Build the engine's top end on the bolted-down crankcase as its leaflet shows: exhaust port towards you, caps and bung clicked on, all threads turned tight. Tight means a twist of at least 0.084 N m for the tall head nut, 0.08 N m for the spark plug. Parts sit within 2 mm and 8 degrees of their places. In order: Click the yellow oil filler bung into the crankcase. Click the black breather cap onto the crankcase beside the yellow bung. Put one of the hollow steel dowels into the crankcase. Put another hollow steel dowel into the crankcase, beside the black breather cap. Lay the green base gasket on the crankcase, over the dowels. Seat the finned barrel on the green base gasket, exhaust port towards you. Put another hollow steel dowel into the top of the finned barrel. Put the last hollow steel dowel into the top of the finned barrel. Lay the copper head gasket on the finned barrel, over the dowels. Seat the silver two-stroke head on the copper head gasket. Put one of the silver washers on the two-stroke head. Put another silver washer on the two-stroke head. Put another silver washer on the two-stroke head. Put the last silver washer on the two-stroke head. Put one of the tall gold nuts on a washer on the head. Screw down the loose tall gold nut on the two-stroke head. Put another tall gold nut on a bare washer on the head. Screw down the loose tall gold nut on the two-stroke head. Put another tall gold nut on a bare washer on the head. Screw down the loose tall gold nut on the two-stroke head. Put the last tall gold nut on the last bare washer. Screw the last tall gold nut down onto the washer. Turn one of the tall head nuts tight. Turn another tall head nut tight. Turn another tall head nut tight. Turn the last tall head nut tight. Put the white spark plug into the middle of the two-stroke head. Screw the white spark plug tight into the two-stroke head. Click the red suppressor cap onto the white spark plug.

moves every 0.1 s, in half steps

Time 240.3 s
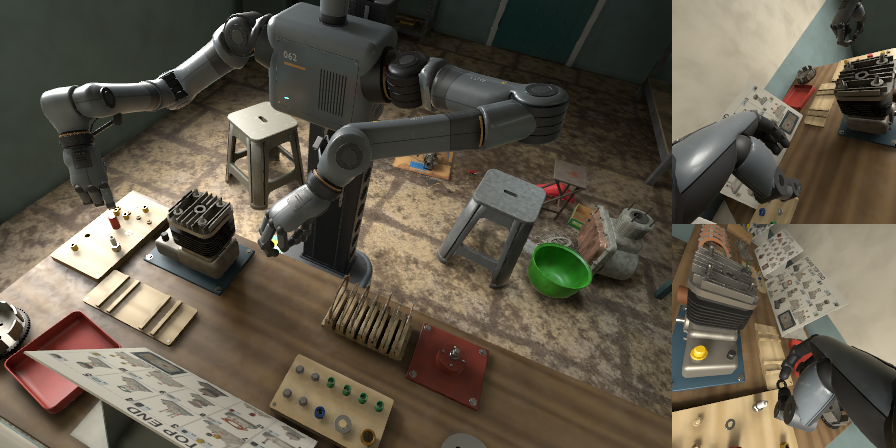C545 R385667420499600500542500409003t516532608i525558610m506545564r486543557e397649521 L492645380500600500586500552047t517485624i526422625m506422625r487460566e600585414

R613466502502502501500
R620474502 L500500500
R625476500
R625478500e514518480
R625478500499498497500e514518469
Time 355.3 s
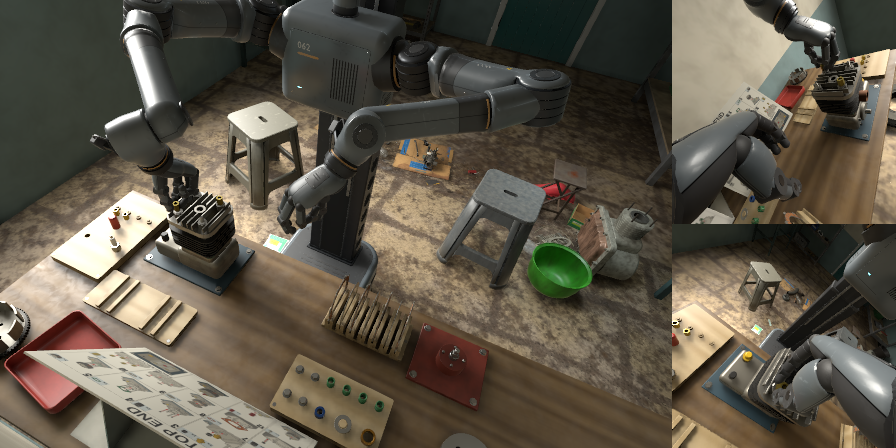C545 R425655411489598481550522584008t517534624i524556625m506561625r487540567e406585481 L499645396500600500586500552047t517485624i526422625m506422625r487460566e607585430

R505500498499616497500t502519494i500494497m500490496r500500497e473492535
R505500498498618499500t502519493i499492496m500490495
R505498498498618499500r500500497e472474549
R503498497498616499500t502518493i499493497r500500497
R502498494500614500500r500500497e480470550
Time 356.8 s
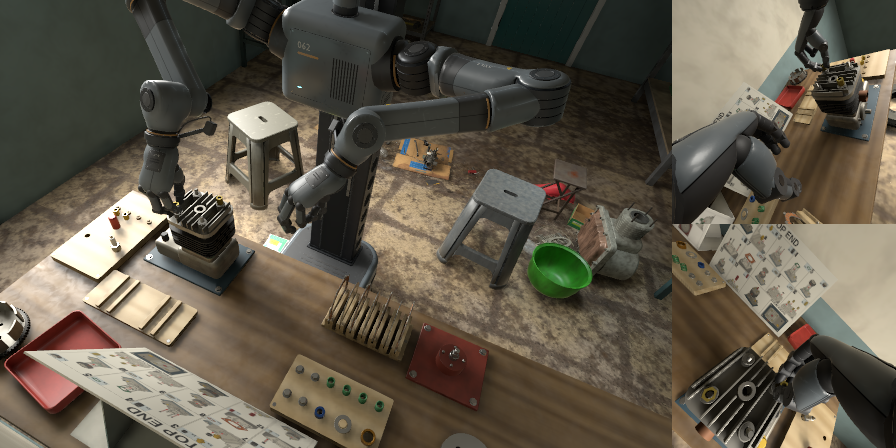C545 R426655411506598520475520405004t518537623i524557623m506559624r487542557e401565501 L499645396500600500586500552047t517485624i526422625m506422625r487460566e607585430

R496498494499616502500
R496498494500616500500
R493498495500616500500e536496448
R493498497500618500500e542498443
R494498498502618501500e541504445
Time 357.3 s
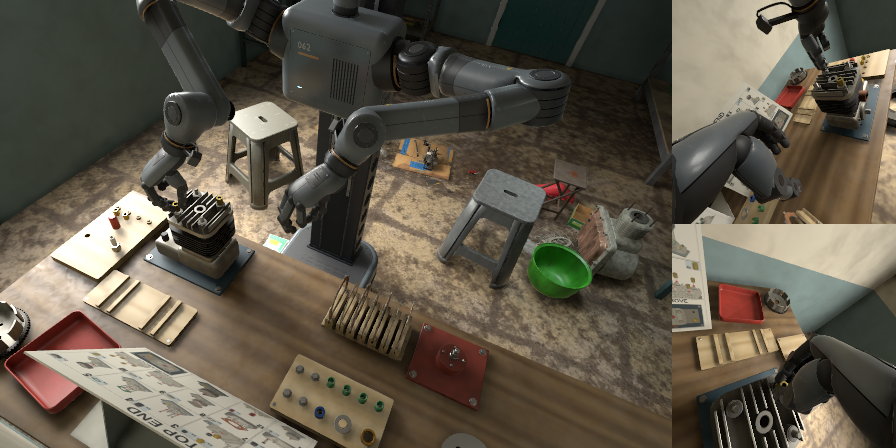C545 R426655410522598501403522488004t517537623i524556623m506559624r487542557e409564489 L499645396500600500586500552047t517485624i526422625m506422625r487460566e607585430

R494498500502618501500e540506449
R496498500500618500500e539504455
R497498501500600500500
R497498501500554500500
hold
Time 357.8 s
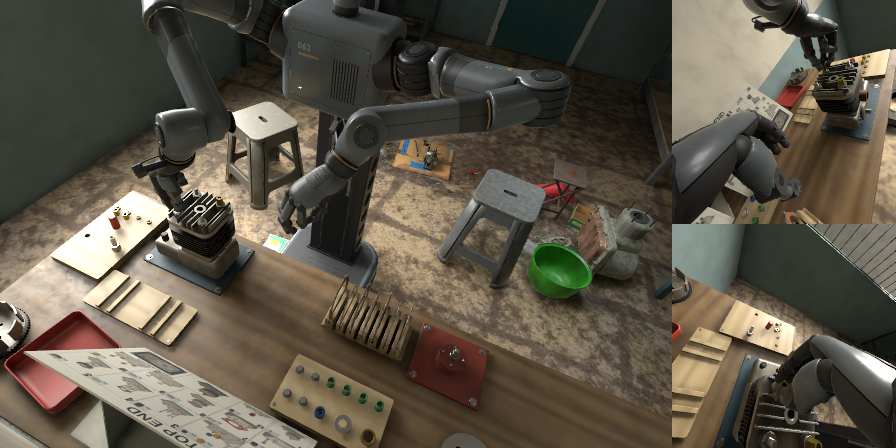C545 R426655410515598484431522569004t517537623i524556623m506560624r487542557e417565479 L499645395500600500586500552047t517485624i526422625m506422625r487460566e607585430

R496498499
hold
hold
R496500500502500501500t501511497i500496499m500494498
R493500501502492501500t500502500i500499500m500499500
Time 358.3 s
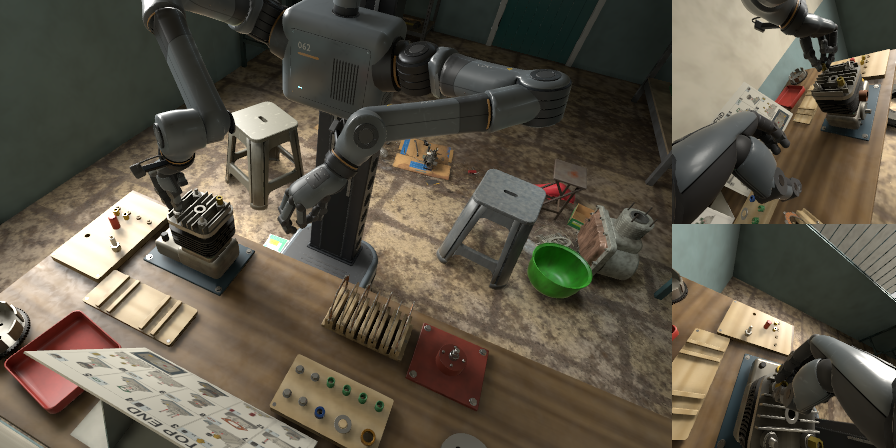C545 R426655410515598484431522569005t517537623i524557624m506559624r487542557e417566479 L499645396500600500586500552047t517485624i526422625m506422625r487460566e607585430

R494500500502452501500t500499500i500501500m500501500
R494500498500408500500t500499500i500502500m500502500e480484529
R494500498500388500500t500499499i500503500m500503500
R499500497502382501500t501499499i500503500m500503500
R503502499502380501500t500496499i500505500m500504500r500499503e463496550
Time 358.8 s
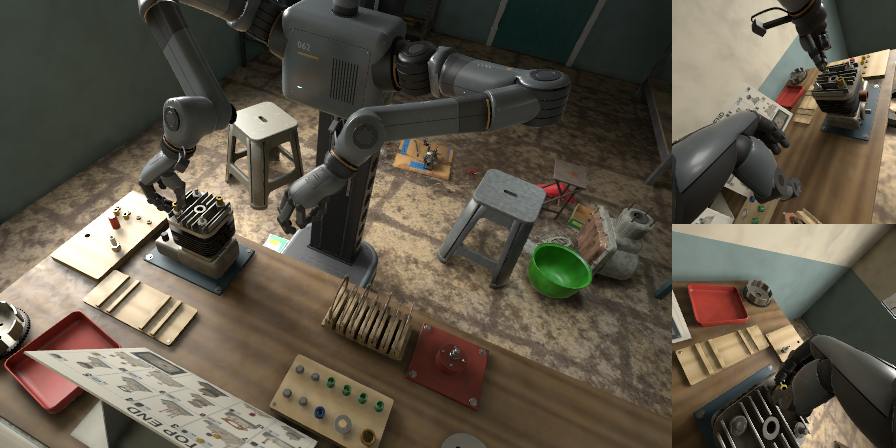C545 R426655409521598501403521489013t518532623i525560624m506563625r487542557e411563487 L499645395500600500586500552047t517485624i526422625m506422625r487460566e607585430

R504502501503382499500t500495500i500505501r500499505
R503500503503382499500t499495500i500505501r500499505e461506554
R503502503500384500500t499498500r500499506
R504502501500384500500
R502502501502386501500t500501500r500500504e478512534
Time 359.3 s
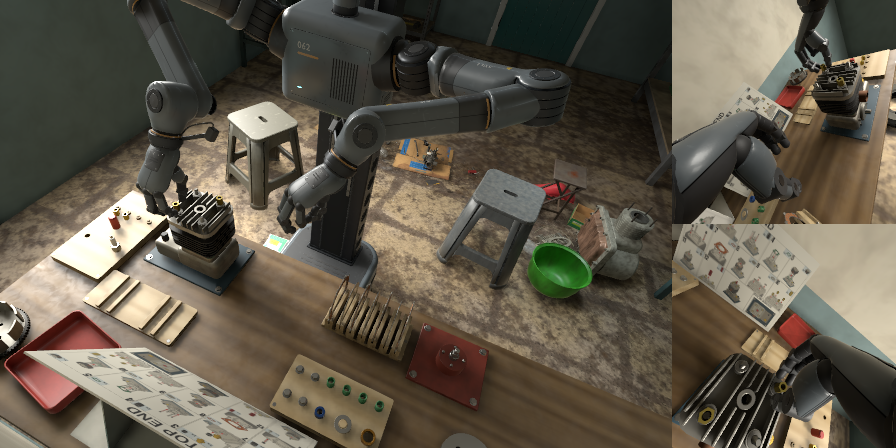C545 R426655410507598519465520408021t516527623i525565625m506565625r487540565e401565501 L498645396500600500586500551047t517485624i526422625m506422625r487460566e607585430

R502502501502396501500
R502500501500406500500r500500501
R501500503501410498500
R500500504501410498500
R500500504500410500500
